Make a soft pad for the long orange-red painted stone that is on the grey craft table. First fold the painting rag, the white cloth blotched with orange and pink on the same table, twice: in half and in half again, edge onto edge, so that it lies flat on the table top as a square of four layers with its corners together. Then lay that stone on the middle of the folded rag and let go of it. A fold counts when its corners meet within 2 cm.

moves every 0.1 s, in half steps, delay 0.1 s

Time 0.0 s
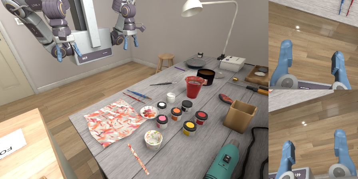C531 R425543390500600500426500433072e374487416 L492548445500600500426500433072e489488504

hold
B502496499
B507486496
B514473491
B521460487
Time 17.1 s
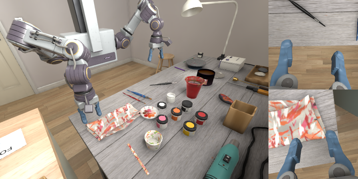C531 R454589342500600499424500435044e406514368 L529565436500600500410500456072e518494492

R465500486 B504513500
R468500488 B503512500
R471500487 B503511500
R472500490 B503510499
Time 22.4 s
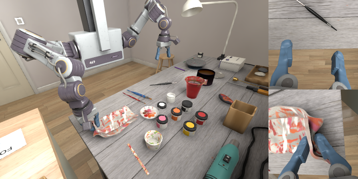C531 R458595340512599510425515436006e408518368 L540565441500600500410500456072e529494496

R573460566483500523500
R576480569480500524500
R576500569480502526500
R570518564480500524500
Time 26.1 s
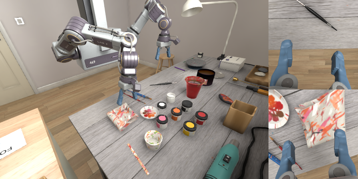C531 R488587365488599491423485438072e443515389 L540565441500600500410500456072e529494496

R484478506501498498500
R468454512503496497500
R447424520504492495500e426424493
R430406528507490494500e405412497
R416398537508488493500
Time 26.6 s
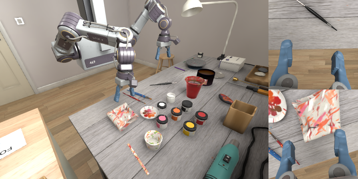C531 R484581366490599492424487436072e437510388 L540565441500600500410500456072e529494496

R402398542510488493500
R394404546510488493500e365428512
R388410548509488495500e362438519
R386416549509488495500
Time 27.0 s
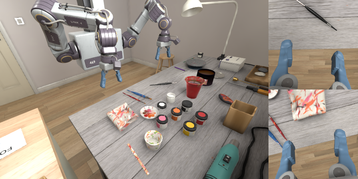C531 R470565372495600495428493431072e418496388 L540565441500600500410500456072e529494496

R389424547509488495500
R403436540509490495500
R423448534506492496500
R450466524
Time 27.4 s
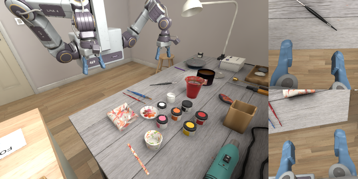C531 R453553379500600498433498426072e396490391 L540565441500600500410500456072e529494496

hold
hold
hold
hold
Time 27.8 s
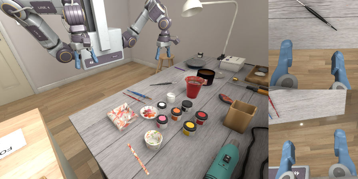C531 R446549382501600500434500425072e389489393 L540565441500600500410500456072e529494496

hold
B504501497
B515504489
B530509478
B543513468
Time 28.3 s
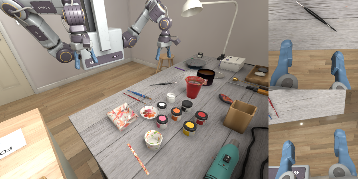C531 R447549381500600500433500425072e391489392 L541565438500600500409500458072e531494493

B551514463
R501500498 B552514462
B547513466
B536510474
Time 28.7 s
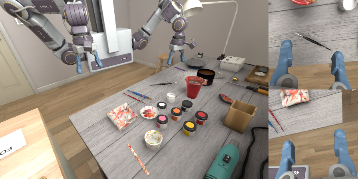C531 R455548366500600500426500433072e399489384 L554565414500600500406500467072e550494470

B521506485
hold
hold
hold
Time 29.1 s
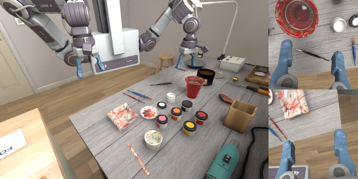C531 R458549359500600500423500437072e404489380 L560565401500600500404500472072e558494458

hold
hold
hold
hold
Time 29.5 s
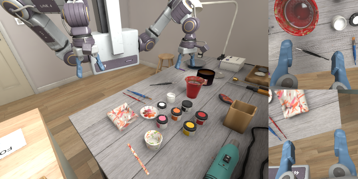C531 R458549359500600500423500437072e403489380 L560565402500600500404500472072e558494458

L525502492
L554504483
L590506474500502500500
L616508466
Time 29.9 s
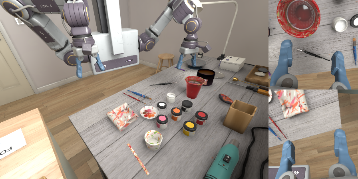C531 R458549359500600500423500437072e404489380 L563565401500600500404500472072e558494457

L636506461501504498500
L649504458501506498500
L654508457
L652518457499506498500
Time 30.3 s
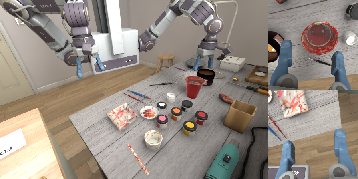C531 R458549359500600500423500437072e404489380 L582566395499600500403499474072e558497447

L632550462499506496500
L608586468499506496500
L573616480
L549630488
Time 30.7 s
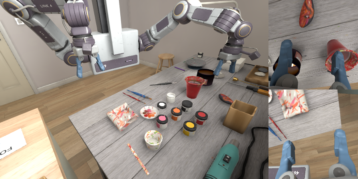C531 R458549359500600500423500437072e404489380 L604572389498600500403499477072e560508431

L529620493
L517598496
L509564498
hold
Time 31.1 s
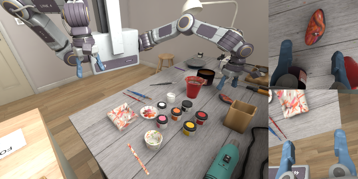C531 R458549359500600500423500437072e404489380 L610591387499600501403499478072e565520427

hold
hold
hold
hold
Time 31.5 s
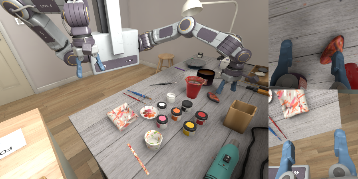C531 R458549359500600500423500437072e404489380 L610595387500600500403500477072e566522427

L476502498499512504495
L452502494498524508500
L436504494499532512500
L434504493498532514500
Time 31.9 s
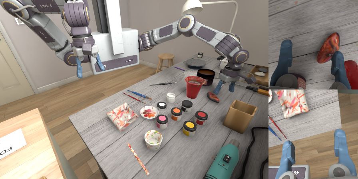C531 R458549359500600500423500437072e404489380 L606596386498600500401498484070e566521428

L452502496499524510500
L472500497
hold
L496500499499502502500
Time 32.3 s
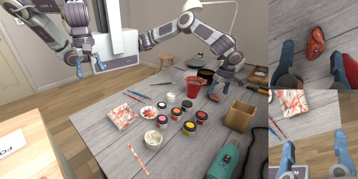C531 R458549359500600500423500437072e404489380 L599596386493600500400493497067e566518430

hold
hold
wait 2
L499508504500500500497
L497516505
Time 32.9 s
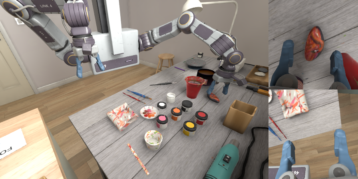C531 R458549359500600500423500437072e404489380 L599596386492600500400492497067e566517430

L496524509
L493528511
L496530509
L496528507
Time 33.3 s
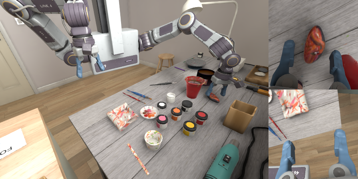C531 R458549359500600500423500437072e404489380 L598600387492600500400492497064e567518431

L499522504
L499516502
L500510500
hold
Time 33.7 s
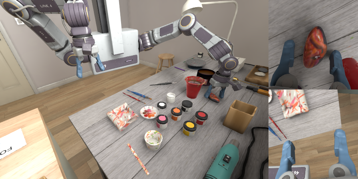C531 R458549359500600500423500437072e404489380 L598603388492600500400492497064e568520431

hold
L500500500500500500470
hold
hold
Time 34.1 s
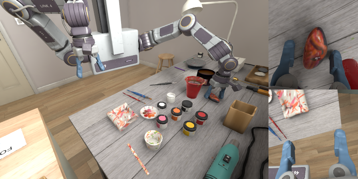C531 R458549359500600500423500437072e404489380 L598604388492600500400492497061e568520431

hold
hold
hold
hold
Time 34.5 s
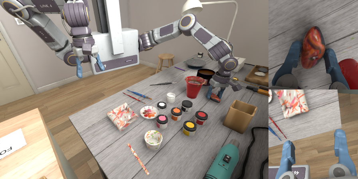C531 R458549359500600500423500437072e404489380 L598603388492600500400492497041e568520431

hold
L502502501500500500490
hold
hold
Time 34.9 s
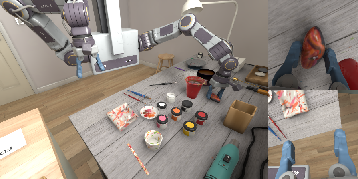C531 R458549359500600500423500437072e404489380 L598603387492600500400492497041e568520431

hold
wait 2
L505472497
L510440492
L514398487
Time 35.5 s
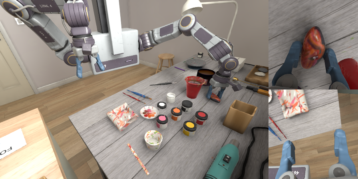C531 R458549359500600500423500437072e404489380 L598603387492600500400492497040e568520431

L515370481e465460483
L499354473
L474356464502502501500
L431384455502506501500
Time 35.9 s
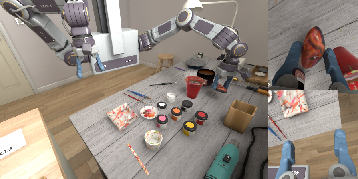C531 R458549359500600500423500437072e404489380 L600585385492600499400492497040e563514430

L393422450502510501500
L363456448501512502500
L350480449499512502500
L343500453499512502500
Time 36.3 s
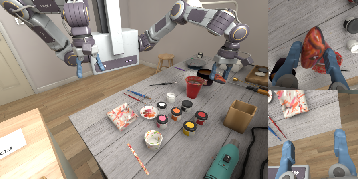C531 R458549359500600500423500437072e404489380 L586570378493600500400493501039e554505428

L342518457500512500500
L342536465500512500500
L344552472500512500500e491510479
L349560477499512502500
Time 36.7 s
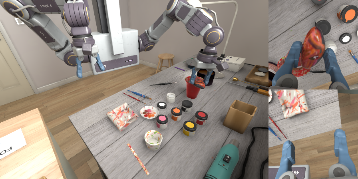C531 R458549359500600500423500437072e404489380 L562572370493600501401493507039e550502427

L359562480499512502500
L376556484499510502500
L398548488499508502500
L434532493499506502500
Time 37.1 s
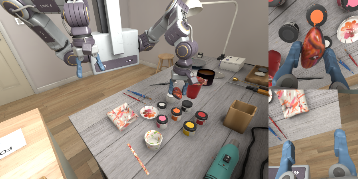C531 R458549359500600500423500437072e404489380 L540581367493600502401493513039e548505422

L464516497
hold
hold
hold
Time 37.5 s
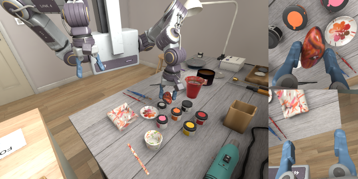C531 R458549359500600500423500437072e404489380 L532585366493600502402492516039e546506419

hold
B499499500
B497493500
B493481500
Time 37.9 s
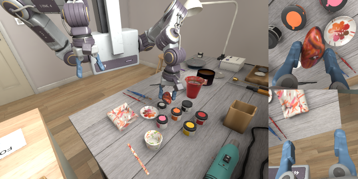C531 R457549359500600500423500437072e403489380 L531585366493600502402492516039e546506419

B489468500
B485456500
B482448500
B480443500
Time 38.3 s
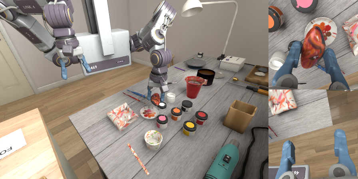C531 R442549357500600500423500437072e391489378 L515585364492600502402492516039e533506418

B480443500
B481445500
B483452500
B486461500
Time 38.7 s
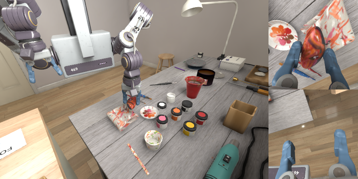C531 R413549353500600500423500437072e359489373 L487586359492600502402492516039e502506413

B490473500
B495486500
hold
L506498500
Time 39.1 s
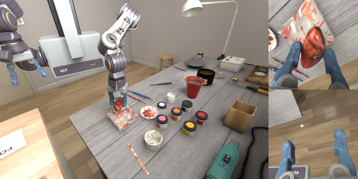C531 R405549352500600500423500437072e351489372 L478586358492600502402492516039e494506412

hold
hold
hold
hold
